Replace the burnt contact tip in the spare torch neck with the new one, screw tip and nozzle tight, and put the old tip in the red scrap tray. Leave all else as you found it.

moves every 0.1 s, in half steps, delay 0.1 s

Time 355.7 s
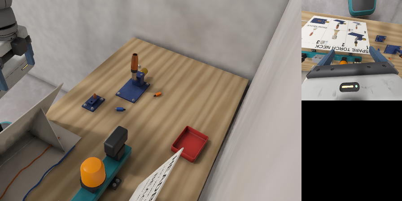C545 R415629398500600500530500596110e351550462

hold
B504500500
B514500500
B525500501
B532500501
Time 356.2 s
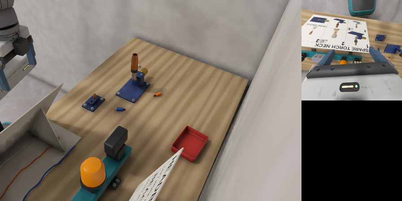C545 R421629396500600500530500596110e355550460

B531500501
B524500501
hold
hold
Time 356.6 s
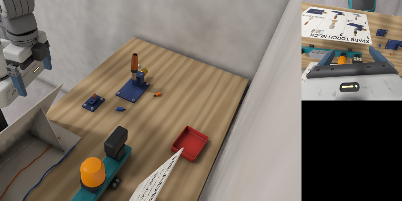C545 R429630394500600500530500596110e364550458

hold
hold
hold
hold
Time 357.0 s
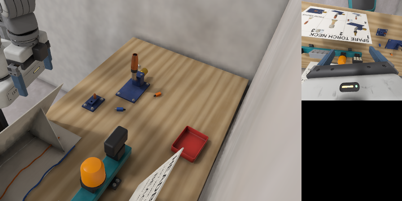C545 R429630394500600500530500596110e365550458

R500500503500502500460 B500500500
R512500513500508500460
R527502530500518500460
R543504555500532500460
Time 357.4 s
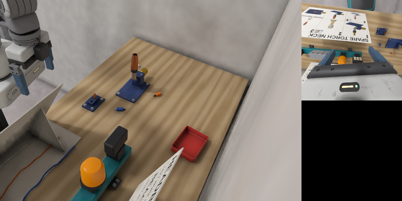C545 R432630398500600500538500593093e365550458

R555506576500544500460
R567504592500552500460
R573502600500554500466
R578504604502556499500
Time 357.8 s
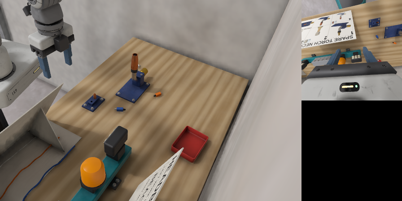C545 R444631414500600500564500577062e367550461

R581508605502558499500
R581510602502558499500
R578510601502558499500
R575508604502558499500
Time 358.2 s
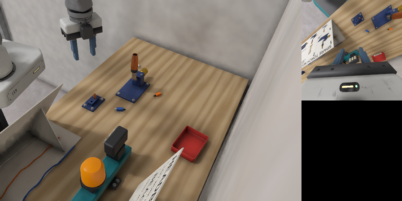C545 R459632434500600500589500546046e374551463

R572506606502558499500
R571506609502556499500
R570506607502556499500
R572508603500558500500
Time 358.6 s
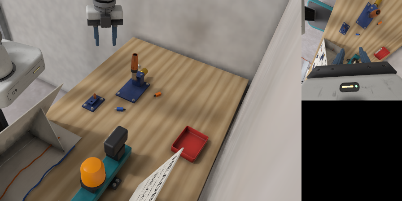C545 R475634458500600500600500503046e384553467

R573512600500558500500
R572522599502560499500
R568532594502564499500
R558550577502566499500
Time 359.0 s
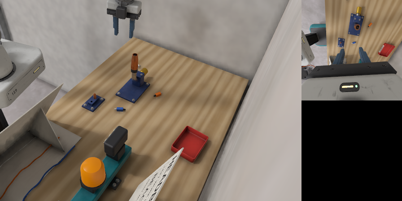C545 R487637475500600499594500467046e397559473

R547568558502562499500
R529574533502552499500
R515568517500540497500
R505554504499528498500
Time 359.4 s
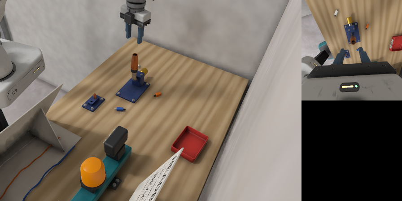C545 R494652484500600499574499433046e406564476

R500540500500520500500
R500522497
R499508498
hold
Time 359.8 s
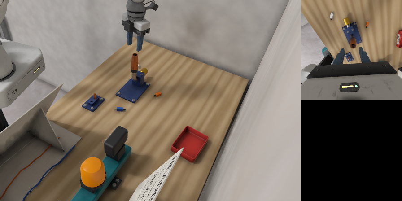C545 R494656483500600500570500428046e408566476

hold
hold
R502518496
R505538494
R505560494
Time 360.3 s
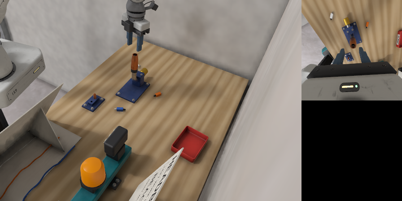C545 R494658483500600500570500428046e409566476

R505568496
R503572498
R503570498
R500560497
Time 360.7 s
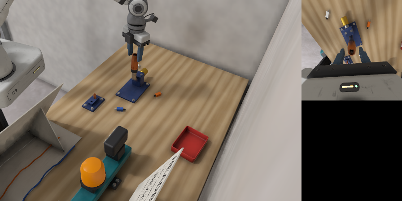C545 R496674482500600500570500428046e415571476

R499544498
R498522501
hold
hold
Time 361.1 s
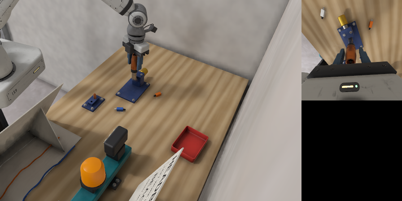C545 R496680482500600500570500428046e417573476

R499498498500500500460
R499500498500500500460
R500500500500500500460
R500498500500500500465
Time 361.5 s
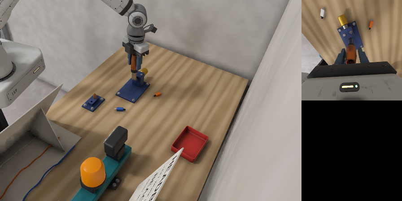C545 R495680482500600500570500428029e417572476

R503498498
hold
hold
hold
R502498499500452500500
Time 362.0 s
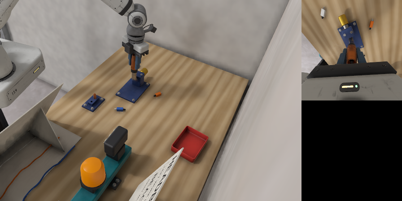C545 R495680482500600500570500428029e417572476

R502498499500402500500
R503498500500372500500
R503498500500368500500
R500498500502370499500
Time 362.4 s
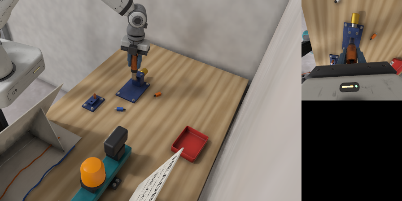C545 R496680482500600500600500507029e417573476

R500496500500370500500
R498498501500372500500
R498498501500372500500
R497498500500370500500
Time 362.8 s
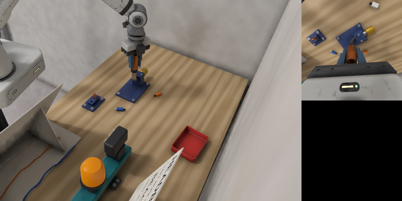C545 R496680483501600500557500582029e417572476

R497496500500370500500
R497496500500370500500
R496496498500372500500
R496496498500372500500
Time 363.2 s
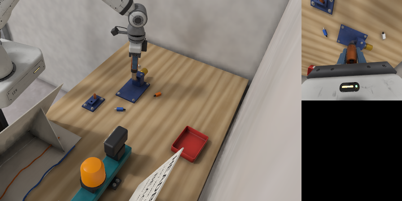C545 R496680483500600500483500599029e417572476

R496496495500372500500
R496496495500370500500
R496496495500370500500
R497496492500370500500
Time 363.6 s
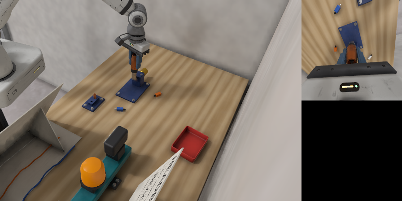C545 R495680483500600501408500538029e416572476

R497496492500372500500
R497496492498372501500
R497498492500370500500
R500498493500370500500
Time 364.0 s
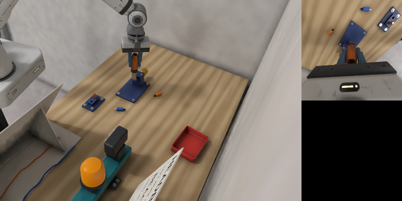C545 R495680483499600500412500452029e416572476

R500498493500380500514
R501498494499422498509
R501498494499466498500
hold
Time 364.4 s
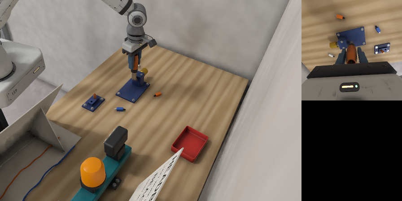C545 R495679482500600500443500418038e416572476

hold
R500500500
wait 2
R500500500500550500500
R501500502501600502500
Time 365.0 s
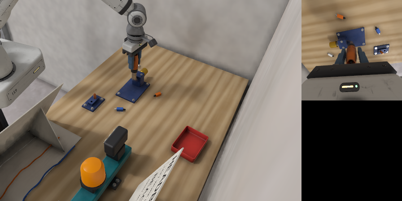C545 R495679482500600500442500419038e416572476

R500498503501626502500
R498498501500628500500
R498498501500630500500
R500498500500630500500
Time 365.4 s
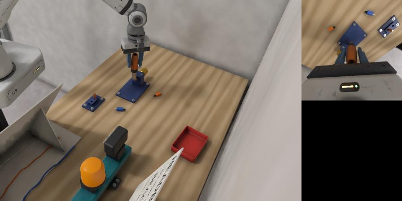C545 R495679483500600500400500502038e416572476

R500500500500628500500
R499500498498628501500
R499500498500630500500
R502500499500630500500
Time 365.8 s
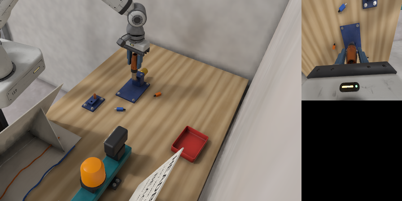C545 R495679483500600500430500572038e416572476

R500500500500630500500
R500498500500628500500
R500498500500628500500
R500500500500628500500
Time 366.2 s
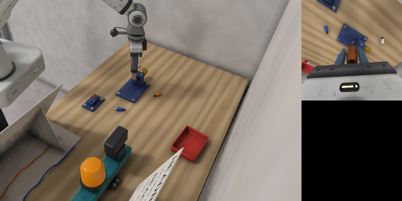C545 R495679483500600500512500599038e416572476

R498502501500630500500
R498500501502630499500
R500500500502630499500
R500500500500628500500
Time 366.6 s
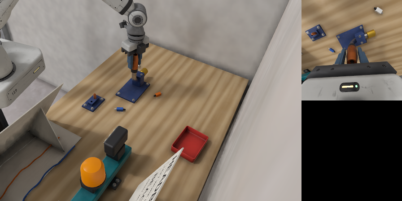C545 R495679483501600500585499552038e416572476

R500500500500628500500
R501500502500628500500
R500498500500630500500
R500500500500622500462
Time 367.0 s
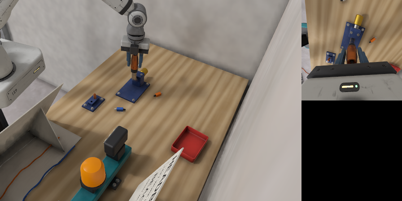C545 R496679482500600500590500456038e416572476

R498498501500580500500
hold
R500498500500506500500
R500498500500492500500
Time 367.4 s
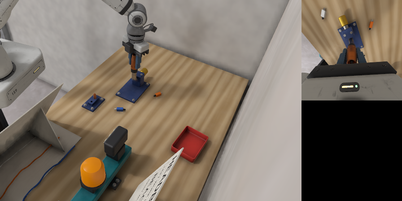C545 R495679482500600500569500428029e416572476

R500498500500450500500
R500498500500404500500
R498498501500378500500
R498498501500372500500
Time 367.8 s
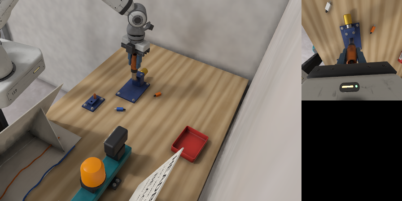C545 R496679483500600500593500463029e416572476

R498498501500370500500
R497498500500370500500
R497498500500372500500
R497498500500372500500
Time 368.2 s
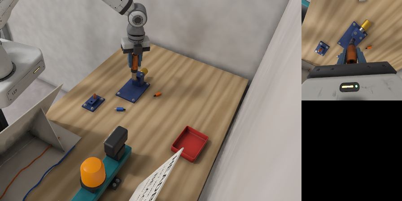C545 R496679483500600500581500558029e416572476

R497498500500370500500
R497498500500370500500
R497498500500370500500
R497498500500372500500
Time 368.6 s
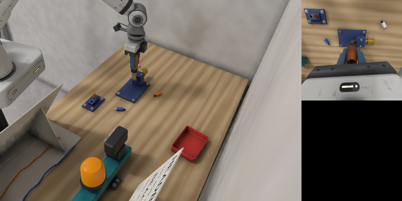C545 R496679483500600500517500599029e416572476

R497498500500372500500
R497498500500372500500
R499498498500370500500
R499498498500370500500
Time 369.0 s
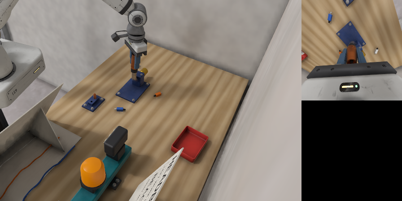C545 R495679483500600500426500567029e416572476

R499498498500370500500
R499498498500372500500
R499498498500372500500
R499498498500372500500
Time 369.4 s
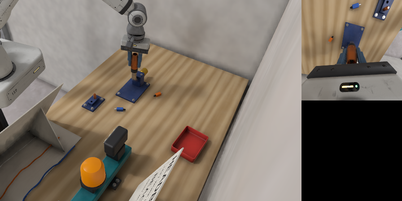C545 R495679483500600500401500485029e416572476

R499498498500370500500
R499500498500378500515
R499500498500420500509
R500500500500466500500
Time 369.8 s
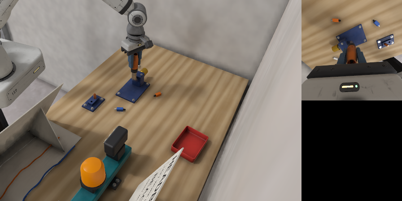C545 R495679483500600500437500422032e416572476

R500500500
hold
hold
R500498500500550500500
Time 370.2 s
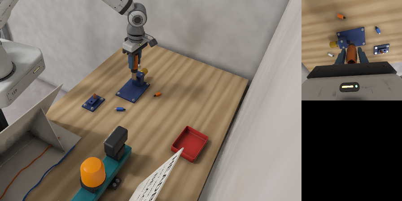C545 R495679482500600500443500418038e416572476

R500498500500600500500
R500500500500628500500
R500500500500628500500
R500500500500628500500
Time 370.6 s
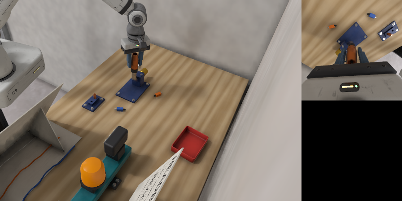C545 R495679482500600500402500480038e416572476

R500498503500630500500
R498498501500630500500
R498500501500628500500
R499500498500628500500
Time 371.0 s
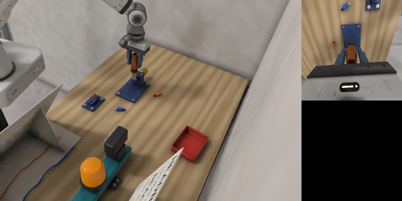C545 R495679483500600500423500564038e416572476

R500500500501630502500
R500500500501630502500
R500500500500628500500
R500500500500628500500
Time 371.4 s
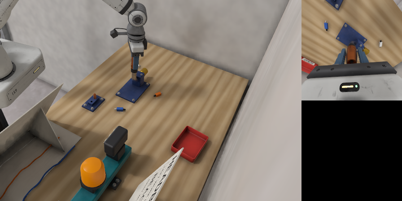C545 R495679483500600500502500600038e416572476

R501498502500628500500
R500500500500630500500
R500500500500630500500
R498500501500628500500
